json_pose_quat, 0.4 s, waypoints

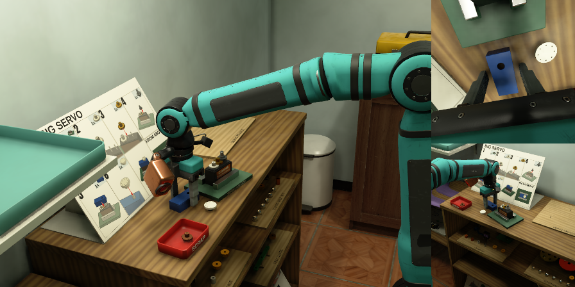R 658 -78 21, -1 0 -100, -90 45 0, 56. Camera 332 997 688, 19 -89 -42, -98 -19 -4
{"arm": {"position": [0.658, -0.078, 0.021], "rotation": [0.003, 0.526, -0.850, -0.001], "gripper": 0.056}}

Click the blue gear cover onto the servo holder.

{"arm": {"position": [0.658, -0.078, 0.018], "rotation": [-0.002, 0.526, -0.850, -0.001], "gripper": 0.016}}
